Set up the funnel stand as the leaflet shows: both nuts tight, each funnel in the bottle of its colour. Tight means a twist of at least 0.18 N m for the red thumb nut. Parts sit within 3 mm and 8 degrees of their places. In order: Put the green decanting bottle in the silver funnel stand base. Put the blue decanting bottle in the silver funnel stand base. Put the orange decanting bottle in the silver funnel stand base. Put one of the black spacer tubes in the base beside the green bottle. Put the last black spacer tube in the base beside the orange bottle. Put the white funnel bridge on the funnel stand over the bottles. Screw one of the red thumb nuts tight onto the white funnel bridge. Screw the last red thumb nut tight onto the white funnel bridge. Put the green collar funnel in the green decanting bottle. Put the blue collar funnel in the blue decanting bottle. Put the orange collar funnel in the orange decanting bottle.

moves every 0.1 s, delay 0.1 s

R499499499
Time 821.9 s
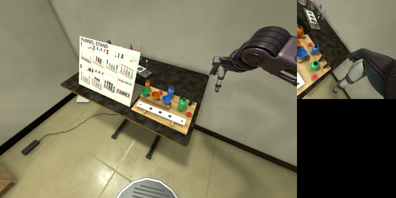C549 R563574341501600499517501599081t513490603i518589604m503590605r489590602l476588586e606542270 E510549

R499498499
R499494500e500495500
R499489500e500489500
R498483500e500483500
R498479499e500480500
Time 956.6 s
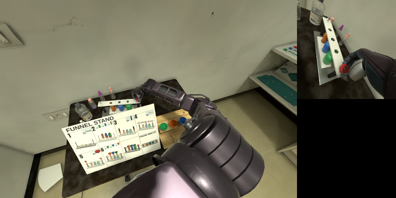C552 R481653370501600500427501568021t511522604i520556605m504555604r492533550l482533545e553601317 E458552

Rt506512497m501498499r500501498
R499500499t506510497i499497499l500501499
R499500499500500500500
Rr499501499
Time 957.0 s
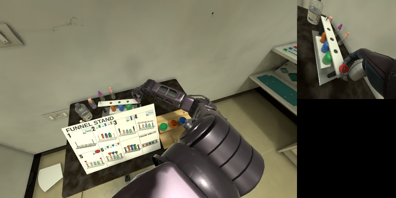C552 R481653370501600501428501569022t512522604i519557605m505555604r492534548l482534543e553601316 E458552

Rt504510498
Rr499501500
R498499499500499499500t502506499i500498500m500499500
R498499498500497499500t500501500i500499500m500499500r501500500
R498499498500487499500t500498500i500502500m500502500
R498500498500469499500t501496500i500504500m500504500
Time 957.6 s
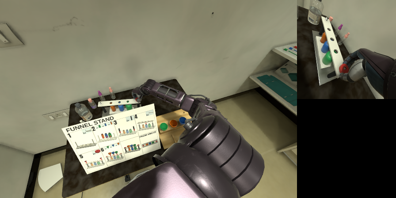C552 R481653370501600501426500567024t511520604i519557605m505556604r492535547l482535543e553600317 E458552

R500500499500455499500i500504500m500504500
R501499502500448500500
R501499502499447500500t500506500i501496500m500497501r499499508l500498507
R499499500499445501500t500506500i501496500
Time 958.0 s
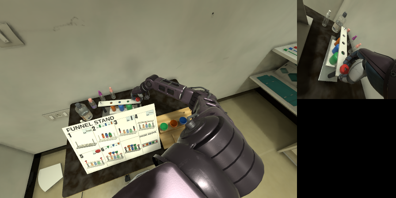C552 R481653370502600502403502522031t512517604i519561605m505560604r492535547l482535543e551595323 E458552

R498499499500451501500i500496500l500499506
R498498499500472501500t500503499i499499500m500500499e473492512
R499499499500498500500t500511497i499497499m500497498r500500499l500500499
R501499499500526499500t501517495i499494498m500495497r500500497l501500498
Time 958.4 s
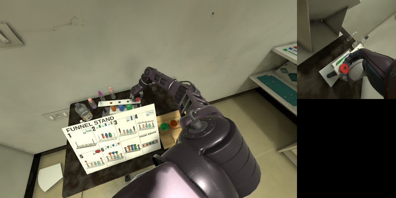C552 R481653370499600502408500462024t513520605i520557605m505556605r491534555l482533550e538593328 E458552

R501499498500545499500t501511497i500496499m500497499
R500499497500553499500t502509498m500499500r500500498l501501498
R498499497500555501500t503511498i499494499m500497500r500500498l501500498e528514478
R497499497501555501500t503513497m500496499r500500498l500500498e514528471
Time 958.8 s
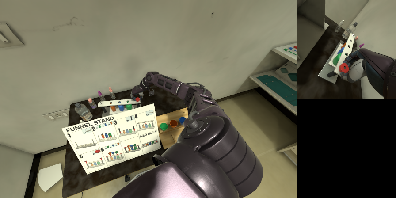C552 R481653370503600501402502520021t511522604i520557605m505555604r492534552l483533547e552594322 E458552

R498499498501549501500t503509498i499496499m500498499l500500499
R498498499501529500500t502503500i501500500m500500499r500500501l500500501
R498499499501504500500t502499500i501503500m500502500
R498500499500476500500t502497500i500505500m500504500
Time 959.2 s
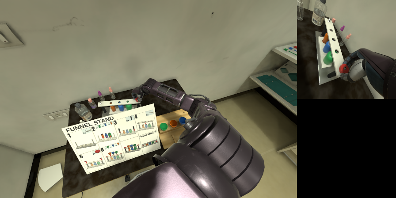C552 R481653370501600500425501566022t509521604i520556605m505555604r492534551l482533546e553602316 E458552

R499500499500457500500t502497499m500504500
R501499501500449500500m500503500e486486518
R501499501500447500500t502505500i500496500m500497501r500500503l500500503
R499499499500445500500t502504501i500496500m500497501
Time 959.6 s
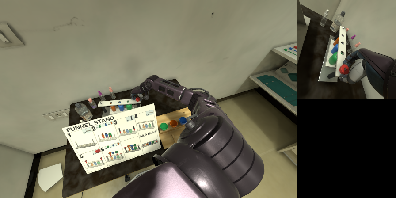C552 R481653370502600501401502516030t511518604i520561605m505560604r492534552l482533547e548596323 E458552

R498499498500448501500t501504501i500496500m500497501e457489521
R498499499500467501500t501503500i500499500m500499500
R499499500500492500500t501513497i499495499m500496498r500500499l500500498
R500500499500521499500t501521493i499492498m500492497r500500497
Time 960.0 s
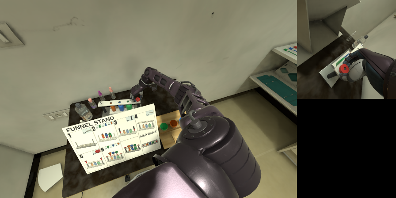C552 R481653370499600501407500462024t514520605i520557605m505556605r492534555l482533550e538593328 E458552

R500500499500542499500t500518494i499493498m500494497l501500498
R500499499501553499500i499492498m500494498r500500498l501501498
R499499498501553500500t501514496r500500498e533505483
R498500498500553501500m500495499r500500498l500500498e518518477
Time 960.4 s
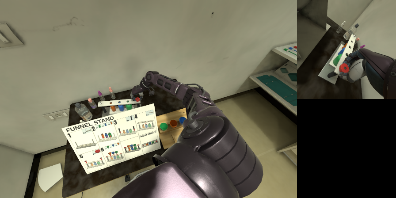C552 R481653370502600501400502507020t513522604i520556605m505555604r492534552l482533547e548594324 E458552

R498500499500553501500t502511498i499495499m500496499l500500499
R499499499501536501500t501505499i500499500m500499500r500500501
R499499499501512500500t501500500i500502500m500501500l500500501
R499500499500483500500t502498500i500504500m500503500
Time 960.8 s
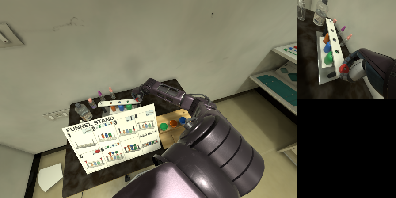C552 R481653370501600501424501566022t511521604i520555605m505555605r492534551l482534546e553601316 E458552

R499500499499461499500t502497500i500506500m500505500e498483516
R501500500500450499500i500504500
R500499500500448500500t500503500i500498501m500499501r500500504l500499503
R500499500500446501500t500506499i500498500m500498500r500500503
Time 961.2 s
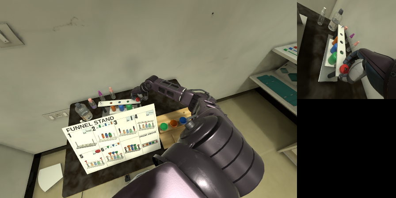C552 R481653370502600501405502530030t513518604i520561605m505560605r492534552l482534547e552597321 E458552

R499499499499445501500t500502500m500499500r500500503
R498498499499460501500t500505499i499497499m500498499r500500501
R498498498499483500500t501513497i499492499m500494498r500500498l500500499e484492509
R500499498500513499500t502522493i499489497m499490496l501500498
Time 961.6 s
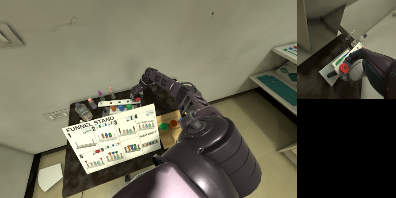C552 R481653370499600501408500462024t513521604i520558605m505557605r492534555l482533550e537593328 E458552

R501500498500537499500t501523492i499490497m499491497
R501500498500551499500t502521493i499490497m500493498r500500498l501501498
R499500497500554500500t503519494m500494498r500500498l501500498e534507482
R498500498500555501500t504516495i499491498r500500498l500500498e522517476
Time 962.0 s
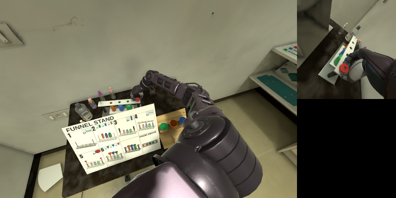C552 R481653370502600501400502501020t511523604i520557605m505555604r492534553l483533548e547594325 E458552

R498499498501554501500t505514496i499493498m500495498r500500498l500500498
R499499499501541501500t505512497i499495499m500496499r500500498l500500498
R498499499501522500500t505511497i499496499m500497499r500500498
Rt506510498i499497499r500501498l500501498
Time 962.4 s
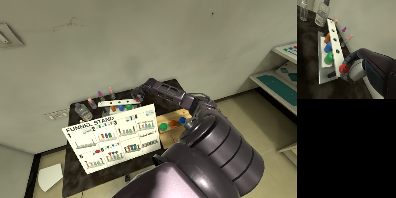C552 R481653370501600500423501564021t510522604i520556605m505555604r492534550l482533545e553601317 E458552

Rt506509498m500498499
R498499499500500500500m500498500
R499499499t505510498r499501499l500501499
hold
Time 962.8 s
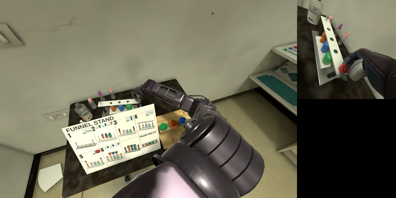C552 R481653370501600501428501569022t512521604i520556605m505555604r492534548l482534543e553602316 E458552

hold
hold
R498500499500498499500t504508498r500501499
R498500498500493499500t501503500i500499500m500499500
